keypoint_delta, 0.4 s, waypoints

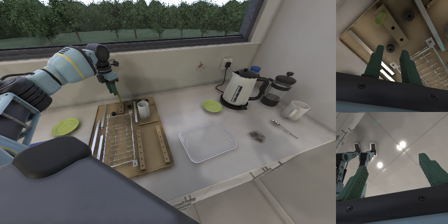R 456 245 -23, 0 100 0, 97 0 -26, 90. L -316 357 552, 0 100 0, 83 0 -56, 30. Base. Head 26 43. Camera 1353, 0 68 73, 100 0 0

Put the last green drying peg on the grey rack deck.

R500500500 L495481553499501500503501505 B500500500
